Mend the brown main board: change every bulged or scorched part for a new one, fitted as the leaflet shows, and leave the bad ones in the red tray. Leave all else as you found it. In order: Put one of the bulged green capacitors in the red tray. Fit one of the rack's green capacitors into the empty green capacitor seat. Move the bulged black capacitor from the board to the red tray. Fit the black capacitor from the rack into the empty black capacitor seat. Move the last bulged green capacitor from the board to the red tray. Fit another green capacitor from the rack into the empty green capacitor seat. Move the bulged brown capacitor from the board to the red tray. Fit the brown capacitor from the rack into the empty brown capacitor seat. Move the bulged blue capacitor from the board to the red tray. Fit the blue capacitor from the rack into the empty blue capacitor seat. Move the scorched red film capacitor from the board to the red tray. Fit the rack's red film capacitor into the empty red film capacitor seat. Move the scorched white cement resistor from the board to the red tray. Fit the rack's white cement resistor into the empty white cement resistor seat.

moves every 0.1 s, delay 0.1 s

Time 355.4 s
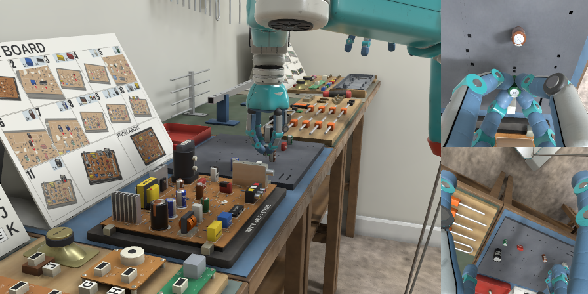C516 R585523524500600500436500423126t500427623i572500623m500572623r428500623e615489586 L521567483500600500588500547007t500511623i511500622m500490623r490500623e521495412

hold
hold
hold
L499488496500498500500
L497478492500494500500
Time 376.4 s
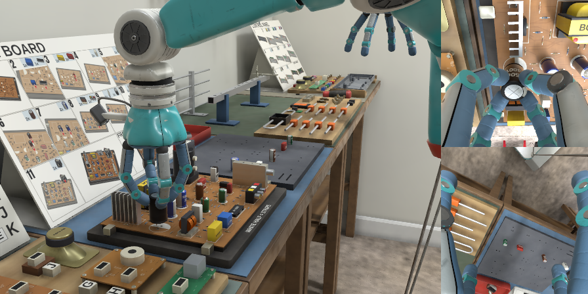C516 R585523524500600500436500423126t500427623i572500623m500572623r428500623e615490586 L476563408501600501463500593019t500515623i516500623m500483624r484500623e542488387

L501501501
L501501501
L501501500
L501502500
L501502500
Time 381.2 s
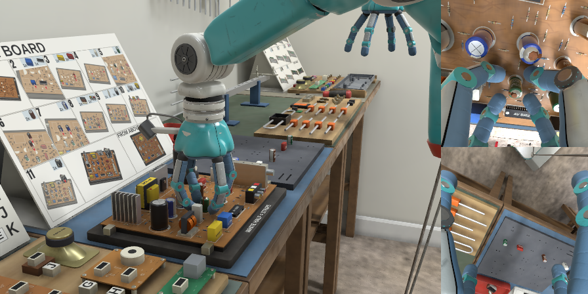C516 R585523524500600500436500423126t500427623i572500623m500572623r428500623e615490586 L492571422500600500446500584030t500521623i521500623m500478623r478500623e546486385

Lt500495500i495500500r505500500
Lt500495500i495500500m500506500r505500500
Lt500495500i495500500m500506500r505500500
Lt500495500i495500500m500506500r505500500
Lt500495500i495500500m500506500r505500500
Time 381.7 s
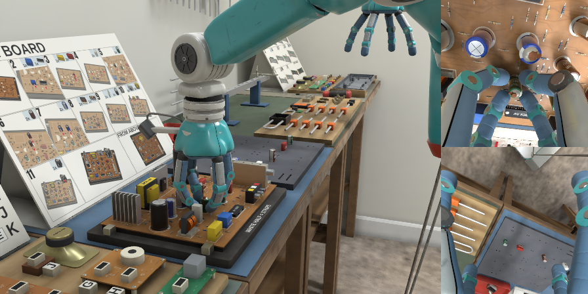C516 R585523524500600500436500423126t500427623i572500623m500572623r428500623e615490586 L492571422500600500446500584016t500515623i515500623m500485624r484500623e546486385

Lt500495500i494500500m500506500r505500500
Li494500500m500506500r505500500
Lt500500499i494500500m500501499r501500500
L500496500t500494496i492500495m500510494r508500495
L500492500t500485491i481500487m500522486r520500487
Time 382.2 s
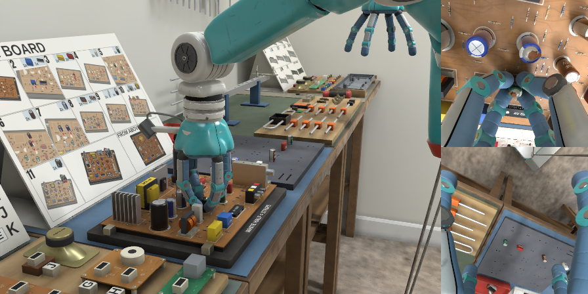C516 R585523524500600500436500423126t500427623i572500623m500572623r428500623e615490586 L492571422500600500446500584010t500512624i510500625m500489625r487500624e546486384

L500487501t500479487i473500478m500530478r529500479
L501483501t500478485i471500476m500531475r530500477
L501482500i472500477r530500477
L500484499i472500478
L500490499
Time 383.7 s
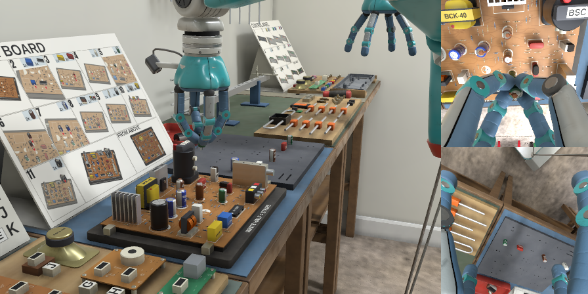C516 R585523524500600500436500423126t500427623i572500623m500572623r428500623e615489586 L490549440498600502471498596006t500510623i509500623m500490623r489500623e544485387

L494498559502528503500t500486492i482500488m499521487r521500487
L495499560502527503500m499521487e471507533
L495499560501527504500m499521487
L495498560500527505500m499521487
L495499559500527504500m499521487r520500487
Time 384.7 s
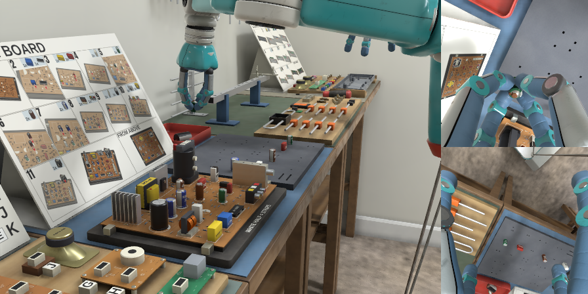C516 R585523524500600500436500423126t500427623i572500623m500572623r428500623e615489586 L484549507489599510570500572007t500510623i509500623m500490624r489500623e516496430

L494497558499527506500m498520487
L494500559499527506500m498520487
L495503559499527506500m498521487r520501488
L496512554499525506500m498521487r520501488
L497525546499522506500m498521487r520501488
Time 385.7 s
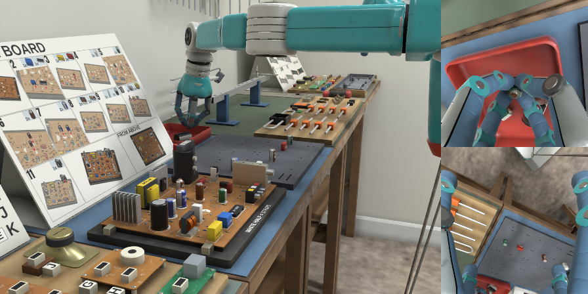C516 R585523524500600500436500423126t500427623i572500623m500572623r428500623e615489586 L479571550484597516598515511007t500510623i509500623m500490624r489500623e522511478

L501504499t499486492i482501489m498521487r520501488
Lt499486492i482501488m498521487
Lt499486492i482501488m498521487
Lt499490494i486501492m498516491r515501491
Lt500496498i495500497m499506497r505500497
L501497499t500501500i501500500m500499500r499500500
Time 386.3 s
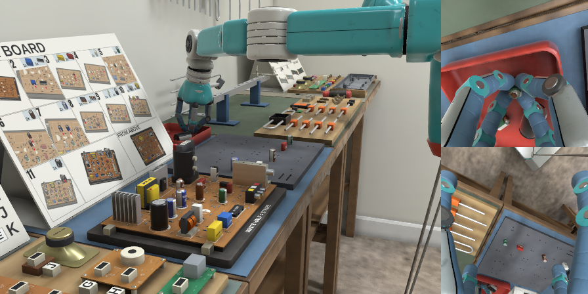C516 R585523524500600500436500423126t500427623i572500623m500572623r428500623e615489586 L479574550483597516598515511007t500510623i509500623m500490624r489500623e522513478

Lt500502500i502500500m500498500r498500500
Lt500503500i503500500m500497500r497500500
L500497500t500504500i504500500m500496500r496500500
L500494500t500507500i507500500m500492499r493500500
L501486500t500505500m500494499r496500500
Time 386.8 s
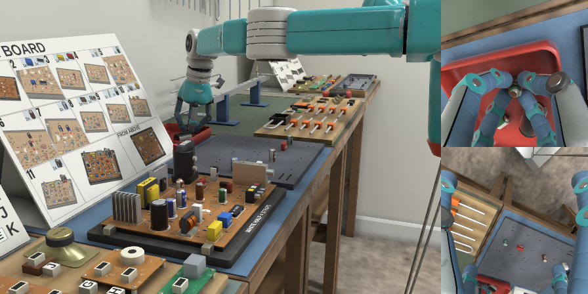C516 R585523524500600500436500423126t500427623i572500623m500572623r428500623e615489586 L479573550483597516598515511014t500514623i513500623m500486624r485500623e522512478

L504479498499501500500
L517478493497508500500r499500500
L533481487495516500500
L547487481493524500500i501500500
L555491477492529499500
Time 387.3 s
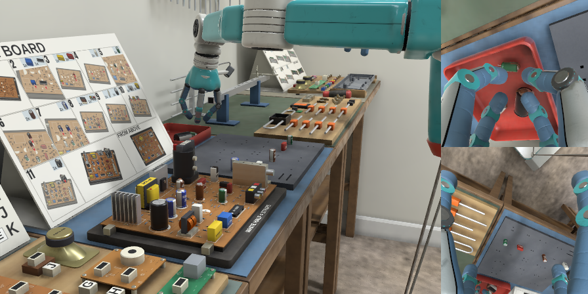C516 R585523524500600500436500423126t500427623i572500623m500572623r428500623e615489586 L487565548485598514599515498025t500519623i519500623m500481623r481500623e519506472

L559494476492530498500
L559495476492530497500
L559495477493531497500
L558495478494531496500
L553496479494529496500
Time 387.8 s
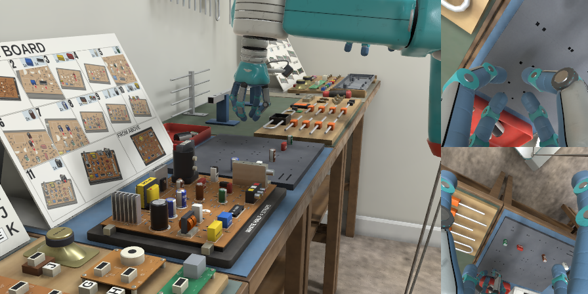C516 R585523524500600500436500423126t500427623i572500623m500572623r428500623e615489586 L518562535493600506582509444025t500519623i519500623m500481623r481500623e516501459

L546499483495525496500e500496499
L532507489497517497500
L518511494498509498500
L508508497499504499500
hold
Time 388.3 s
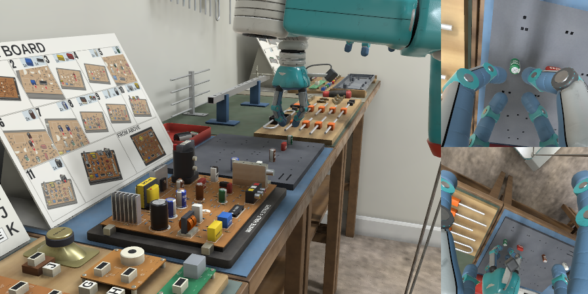C516 R585523524500600500436500423126t500427623i572500623m500572623r428500623e615489586 L539564527500600500555500417025t500519623i519500623m500481623r481500623e516501459

hold
hold
L500506500
L499514500
L499516500
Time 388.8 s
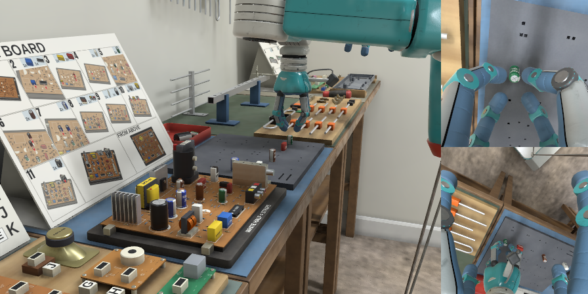C516 R585523524500600500436500423126t500427623i572500623m500572623r428500623e615489586 L539568527500600500554500416025t500519623i519500623m500481623r481500623e516503459

L500513500
L500507500
hold
hold
L501498499
Lt500495500i495500500m500504500r504500500
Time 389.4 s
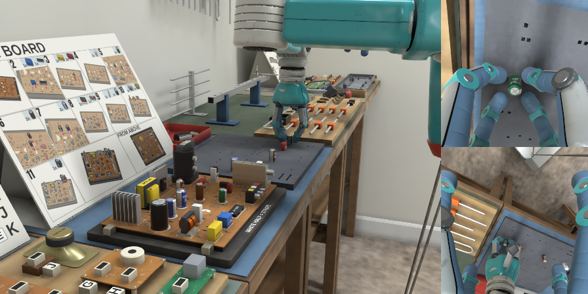C516 R585523524500600500436500423126t500427623i572500623m500572623r428500623e615489586 L539573527500600500554500416025t500519623i519500623m500481623r481500623e516506459

Lm500505500r505500500
Lt500494500i495500500m500505500r505500500
Lt500494500i494500500m500505500r505500500
Lt500494500i494500500m500505500r505500500
Lt500494500i494500500m500505500r505500500
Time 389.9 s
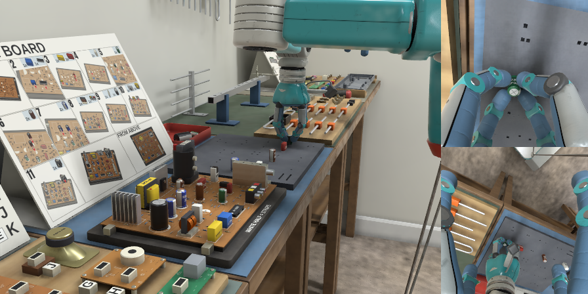C516 R585523524500600500436500423126t500427623i572500623m500572623r428500623e615489586 L539573527500600500554500416012t500511624i513500624m500486623r486500623e515506459

Lt500499500i494500500m500501500r506500500
Lt500496497i495500497m500505497r505500497
Lt500491494i487500492m500513493r512500493
Lt500486492i481500487m500520489r518500488
Lt500486491i479500486m500521487r520500487
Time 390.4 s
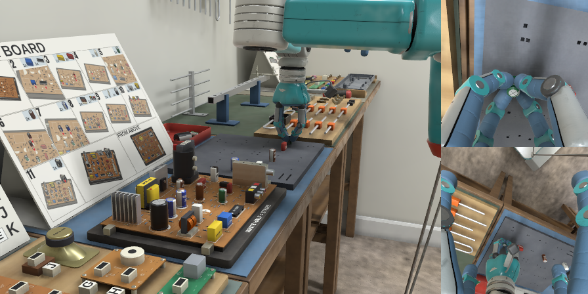C516 R585523524500600500436500423126t500427623i572500623m500572623r428500623e615489586 L539573527500600500554500416008t500509623i510500624m500488623r489500623e515506459

L501493500t500486492i480500487r519500488
L500488500
L500484499m500520488
L501484499
L501488500
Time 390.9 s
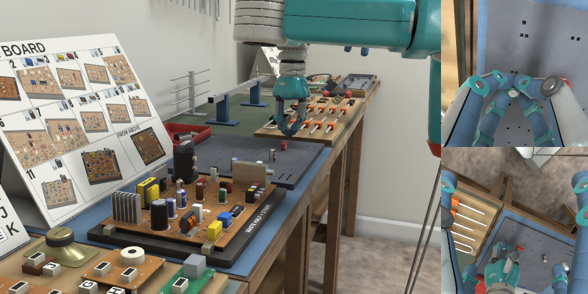C516 R585523524500600500436500423126t500427623i572500623m500572623r428500623e615489586 L539568527500600500554500416007t500508623i510500623m500488623r490500623e516504459

hold
L500498499
hold
hold
hold
L499488496500497500500
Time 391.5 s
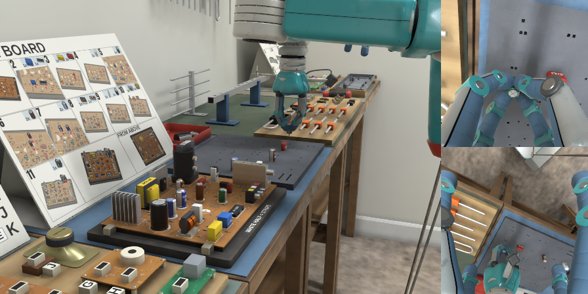C516 R585523524500600500436500423126t500427623i572500623m500572623r428500623e615489586 L538567527500600500554500416007t500508623i510500623m500488623r490500623e516503459

L497477491500493500500
L491474478500482500500
L485478465500470500500
L480487454499462500500
L477494448499457500500e504487445
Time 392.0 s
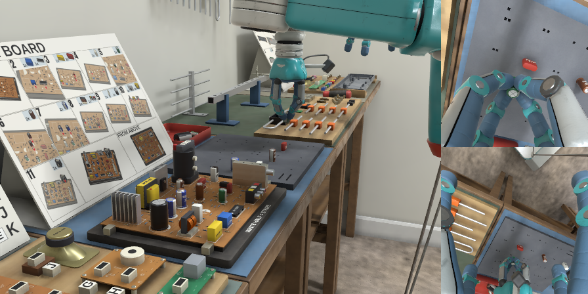C516 R585523524500600500436500423126t500427623i572500623m500572623r428500623e615489586 L534557518500600500575500434007t500508623i510500623m500488623r490500623e515497448

L477497445499454500500
L477497445499453500500
L477498446499454500500
L476498446499454500500
L476498446499454500500
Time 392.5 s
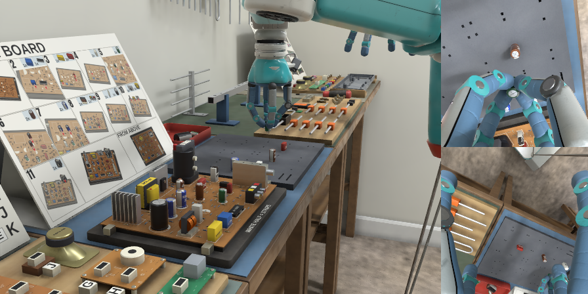C516 R585523524500600500436500423126t500427623i572500623m500572623r428500623e615490586 L521556488501600499599500513007t500508623i510500623m500488623r490500623e520492417

L476498446499454501500
L477498446499454501500t500488493i480499487r519499488
L477498446499454500500
L476498445499454501500
L476498446498454501500
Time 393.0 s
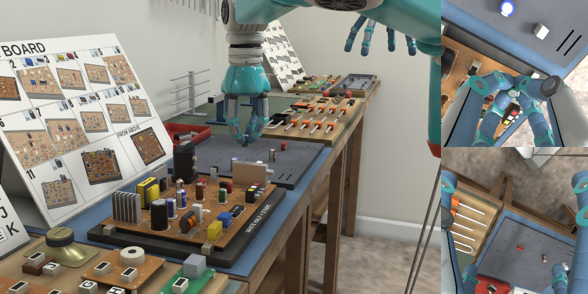C516 R585523524500600500436500423126t500427623i572500623m500572623r428500623e615490586 L508556459502600498552501585007t500508623i510500623m500488623r490500623e535488394

L476498446498454501500
L476499447499455501500i480499487m500521487r519499488
L479503451499458501500i480499487r519499488
L482507458499464501500i480499487r519499488
L489515473499477501500i480499487r519499488
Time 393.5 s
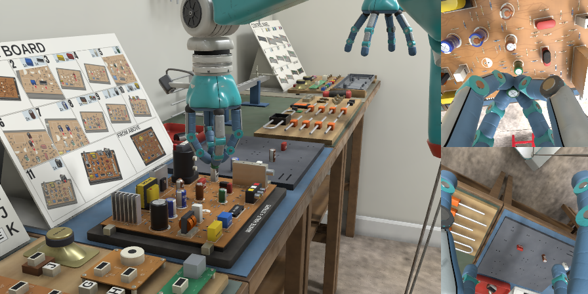C516 R585523524500600500436500423126t500427623i572500623m500572623r428500623e615490586 L495557430502600498470503595007t500508623i510500623m500488623r490500623e546485385

L496522488499490501500i480499487r519499488
L499520497i480499487r519499488
L500515500500500500500i480498487r519498488
L501507500i480498487r519498488
L501501500i480498487r519498488
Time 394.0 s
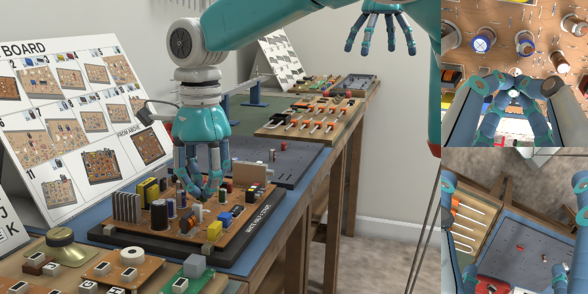C516 R585523524500600500436500423126t500427623i572500623m500572623r428500623e615490586 L491567422502600497450503586007t500508623i510500623m500488623r490500623e545486385

Li480498487r519498488
Li480498487r519498488
Li480498487r519498488
L501500500i480498487r519498488
L501501500i480498487r519498488
L501502500i480498487r519498488
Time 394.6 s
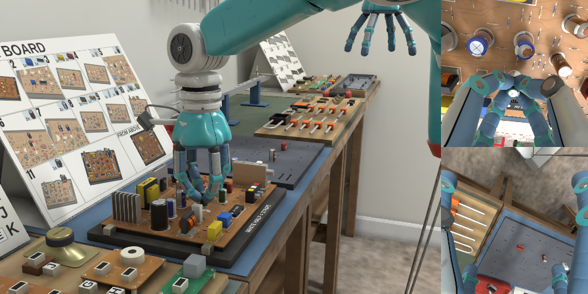C516 R585523524500600500436500423126t500427623i572500623m500572623r428500623e615490586 L492568422502600497450503586007t500508623i510500623m500488623r490500623e545486385

L501502500i480498487r519498488
L501501499i480498487r519498488
L501501499i480498487r519498488
L500501499i480498487r519498488
Li480498487r519498488
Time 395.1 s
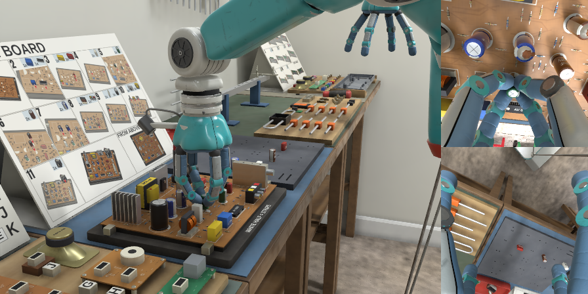C516 R585523524500600500436500423126t500427623i572500623m500572623r428500623e615490586 L492569422502600497450503586007t500508623i510500623m500488623r490500623e545486385

Li480498487r519498488
Li480498487r519498488
Li480498487r519498488
L501502500i480498487r519498488
L502504500i480498487r519498488
L501505500i480498487r519498488
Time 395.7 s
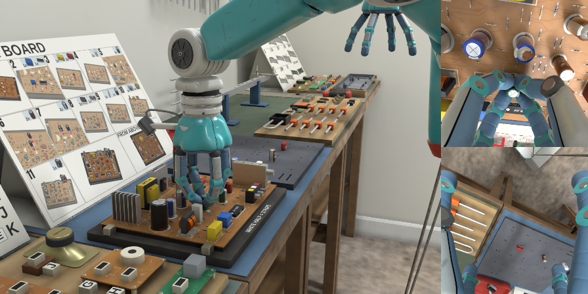C516 R585523524500600500436500423126t500427623i572500623m500572623r428500623e615490586 L492570423502600497450503586007t500508623i510500623m500488623r490500623e545486385

L501505499500500500500i480498487r519498488
L501504499i480498487r519498488
Li480497487r519497488
L501501499i480497487r519497488
L501499500i480497487r519497488
L501498500i480497487r519497488
L501498499i480497487r519497488
Li480497487r519497488
Li480497487r519497488
Li480497487r519497488
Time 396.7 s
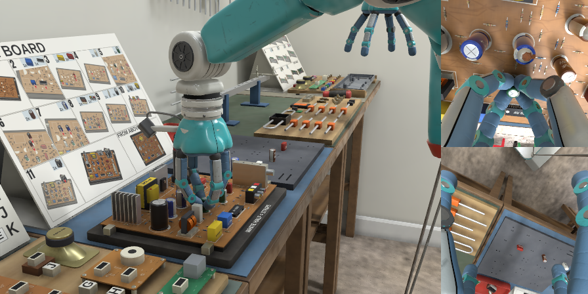C516 R585523524500600500436500423126t500427623i572500623m500572623r428500623e615490586 L492571423502600497450503586007t500508623i510500623m500488623r490500623e544486385

Li480497487r519497488
Lt500491495i485498491m500517490r514498491
Lt500497498i495499497m500506497r505499497
Lt500501500i501500500m500499500r499500500
L501499500t500502500i502500500m500498500r498500500
Lt500503500i503500500m500497500r497500500
L500498500t500504500i504500500m500496500r496500500
L500494500t500505500i504500500m500496500r496500500
L500485500m500499500r498500500
L500477500500502500500r499500500
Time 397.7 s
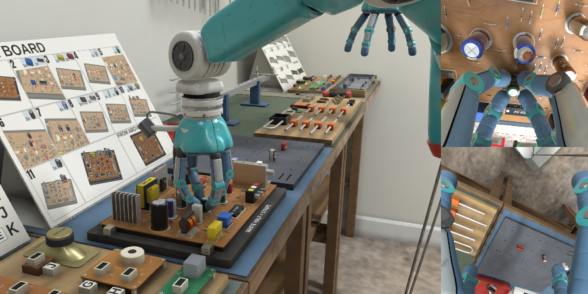C516 R585523524500600500436500423126t500427623i572500623m500572623r428500623e615490586 L492570422502600497450504586017t500514623i515500623m500483623r485500623e545486385

L498475504501514500500
L495478509501528500500
L492484512501538500500
L490490514501543499500
L490493514501545499500
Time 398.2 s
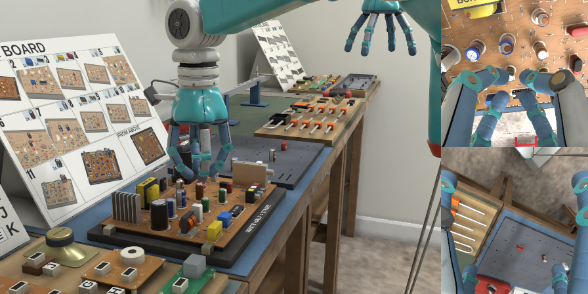C516 R585523524500600500436500423126t500427623i572500623m500572623r428500623e615490586 L490559426501600498485502599019t500516623i516500623m500483623r484500623e545485385

L491495514501546500500
L491495514501545500500
L491496514501545500500
L491497514501545500500
L492499513501542500500e490501510
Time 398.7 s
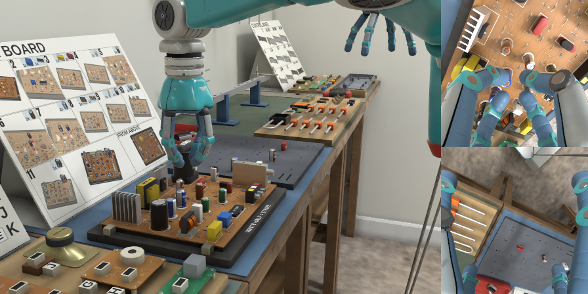C516 R585523524500600500436500423126t500427623i572500623m500572623r428500623e615490586 L484557434500600499565500576019t500516623i516500623m500483623r484500623e539488390

L494505509501531500500
L497510506500518501500
L500509501500507500500
L500502500500502500500
hold
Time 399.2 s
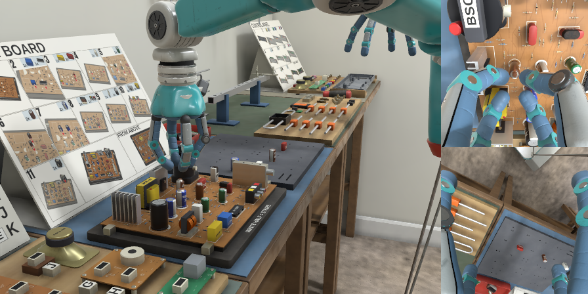C516 R585523524500600500436500423126t500427623i572500623m500572623r428500623e615489586 L481561439500600500593500537019t500516623i516500623m500484623r484500623e535489393

hold
L500507499
L500516499
L501519499
L501516500
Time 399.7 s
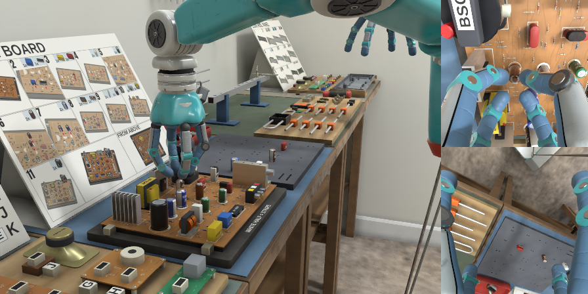C516 R585523524500600500436500423126t500427623i572500623m500572623r428500623e615489586 L481565439500600500593500537019t500516623i516500623m500484623r484500623e534490394

L501508500
hold
hold
Lt500496500i495500500m500505500r504500500
Lt500495500i494500500
Lt500495500i494500500m500506500r505500500
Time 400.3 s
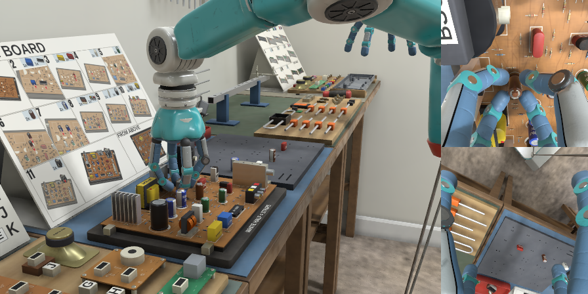C516 R585523524500600500436500423126t500427623i572500623m500572623r428500623e615489586 L481570439500600500593500537018t500515623i516500624m500484623r485500623e533491394

Lt500495500i494500500m500506500r505500500
Lt500500499i493500500m500502500r501500500
L501495499t500492495i487500493m500512493r512500494
L501492499t500484490i477500483m500524484r523500485
L500487500t500480487i472500476m500528478r529500478
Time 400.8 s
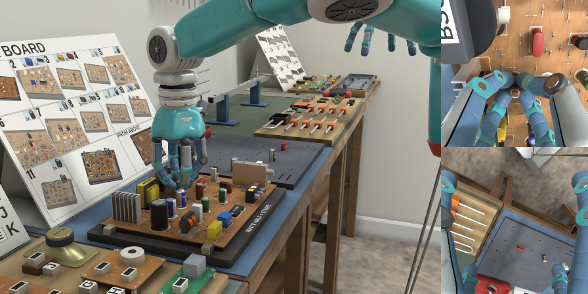C516 R585523524500600500436500423126t500427623i572500623m500572623r428500623e615489586 L481569439500600500593500537009t500511623i510500625m500489624r488500624e534491394

L500482500t500479486i470500475m500530476r530500476
L501482500i471500476m500529477r529500477
L501484500i471500477
L501490500
hold
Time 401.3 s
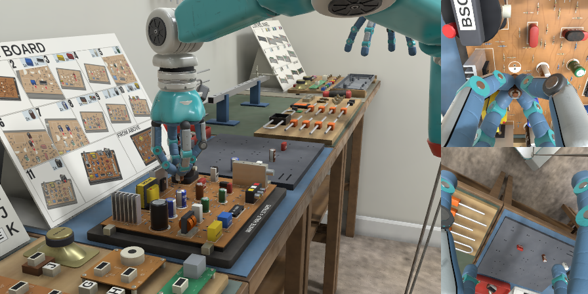C516 R585523524500600500436500423126t500427623i572500623m500572623r428500623e615489586 L481562439500600500593500537006t500510622i509500623m500490623r489500623e535490393

hold
hold
hold
L501486500t500481487i473500478m500527479r527500479
L500474503t500483489i475500481m500525482r525500482
L499467514501500501500t500484491i477500483m500523484r523500484
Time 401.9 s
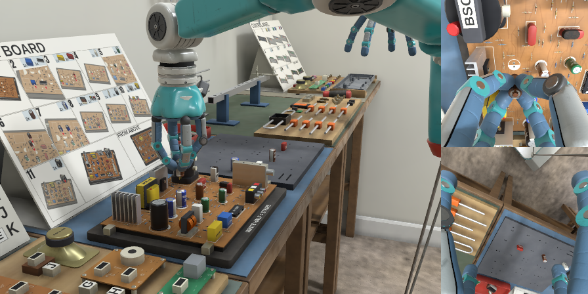C516 R585523524500600500436500423126t500427623i572500623m500572623r428500623e615489586 L482560439500600500593500537006t500510622i509500623m500490623r489500623e535489393

L499467527502500502500t500485491i478500484m500522485r522500485
L498478540503500503500t500486492i479500485m499521486r521500486
L497490549503500503500i479500486r520500487
L497497553503500503500t500487492i480500486m499520487
L498498554503500504500i480500487e481502530
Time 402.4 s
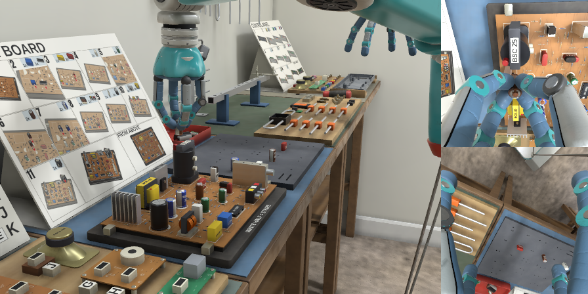C516 R585523524500600500436500423126t500427623i572500623m500572623r428500623e615489586 L480547456496600503593502537007t500510623i509500623m500490623r489500623e530489400

L497498553503500504500r519500487
L496497553503500504500t500488493m499519488r519500488
L496498553504500504500
L497498554504500504500
L498498554503500503500
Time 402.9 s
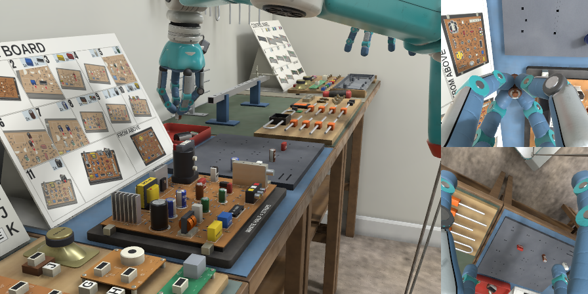C516 R585523524500600500436500423126t500427623i572500623m500572623r428500623e615490586 L478547486490599509593506537007t500510623i509500623m500490623r489500623e520491418

L498498554503500503500i481501488m499519488
L497498553504500504500
L497498553504500504500
L498498553503500504500
L499498553503500504500
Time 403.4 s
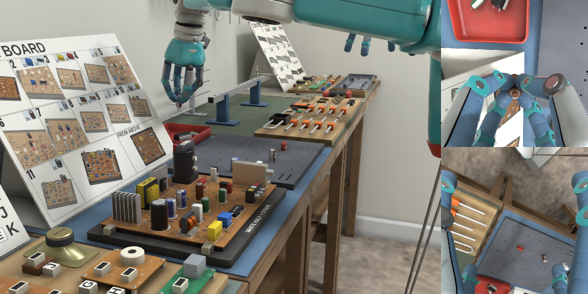C516 R585523524500600500436500423126t500427623i572500623m500572623r428500623e615490586 L476547516484598515592509538007t500510623i509500623m500490623r489500623e515495442

L498500552504500504500
L498504551504500504500
L497514547503500504500
L498525541502500503500
L498537525502500502500
